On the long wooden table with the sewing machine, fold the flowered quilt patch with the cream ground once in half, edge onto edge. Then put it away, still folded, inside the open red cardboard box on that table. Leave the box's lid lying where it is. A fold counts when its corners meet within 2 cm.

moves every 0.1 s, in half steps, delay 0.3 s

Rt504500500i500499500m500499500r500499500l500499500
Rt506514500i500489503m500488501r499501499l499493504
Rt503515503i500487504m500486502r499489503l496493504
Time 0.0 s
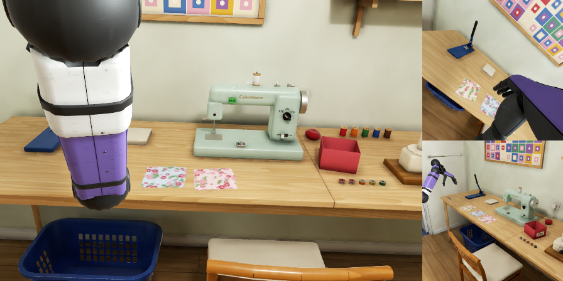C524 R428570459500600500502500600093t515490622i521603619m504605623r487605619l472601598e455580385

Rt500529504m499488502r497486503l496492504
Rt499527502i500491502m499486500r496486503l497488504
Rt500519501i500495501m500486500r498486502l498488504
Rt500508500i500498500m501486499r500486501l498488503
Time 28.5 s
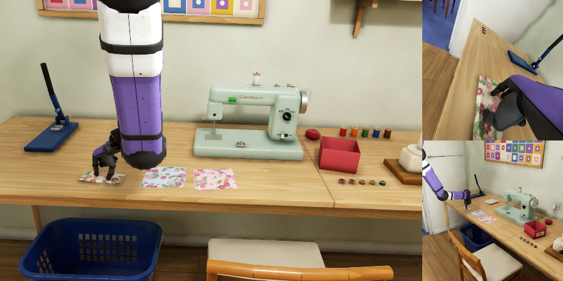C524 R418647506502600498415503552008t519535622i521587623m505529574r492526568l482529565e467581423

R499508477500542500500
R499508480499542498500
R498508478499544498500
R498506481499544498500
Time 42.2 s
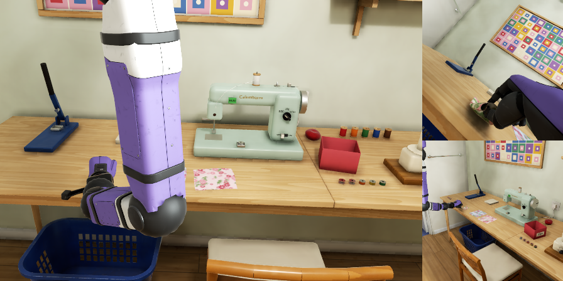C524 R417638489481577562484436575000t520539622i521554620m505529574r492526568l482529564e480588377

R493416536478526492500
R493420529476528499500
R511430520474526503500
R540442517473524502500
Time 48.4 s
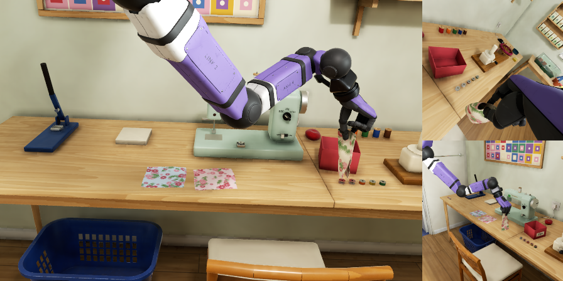C524 R603594482493600499597507524000t520539622i521553620m505529574r492526568l482529564e519563444

B572507469
B574509468
B575511468
B574512468
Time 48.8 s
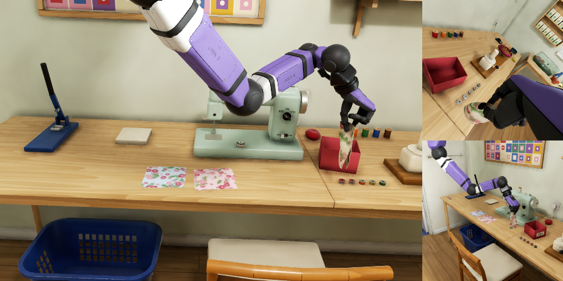C524 R610594498493600499598507516000t520539622i521553620m505529574r492526568l482529564e523563465

B573514468
B570515469
B567516471
B562516473
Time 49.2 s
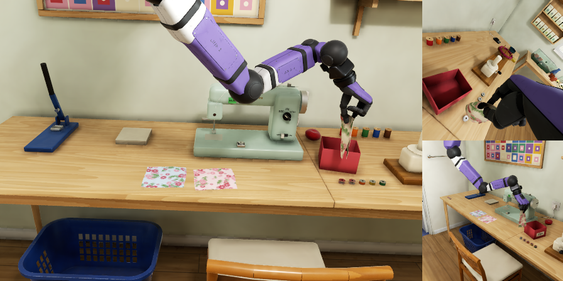C524 R615594514493600500599507508000t520539622i521553620m505529574r492526568l482529564e527563491

B556516475
B550516478
B543514481
B535512484
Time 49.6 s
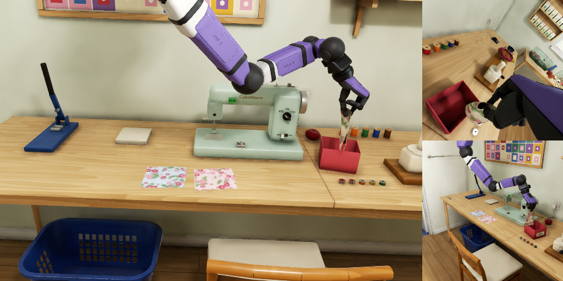C524 R620594531493600500600507499000t520539622i521553620m505529574r492526568l482529564e530563514

B526509488
B518506492
B509503496
hold
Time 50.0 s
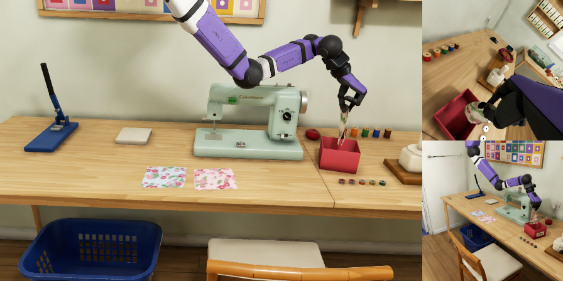C524 R622594541493600501600507494000t520539622i521553620m505529574r492526568l482529564e532563530

hold
hold
hold
hold
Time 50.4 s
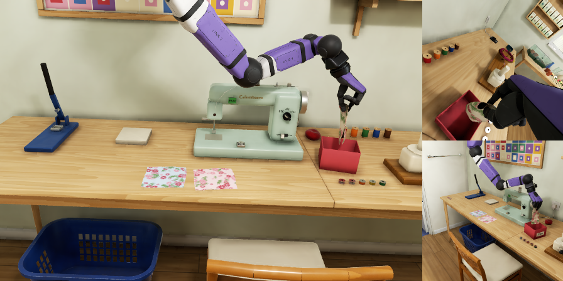C524 R623594543493600501599507493000t520539622i521553620m505529574r492526568l482529564e532563534

hold
hold
hold
hold
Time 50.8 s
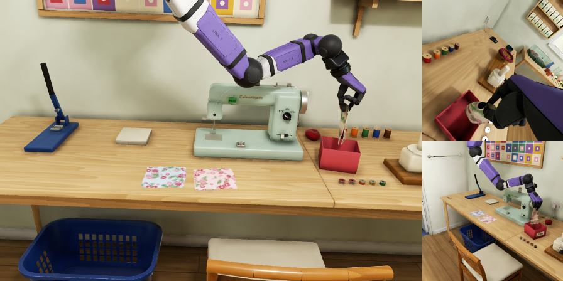C524 R623594543493600501599507493000t520539622i521553620m505529574r492526568l482529564e532563534

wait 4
R497512503500498500500
R492524506500494500500
R488540510500490500500
R486546514500488500500
R483554514500488500500
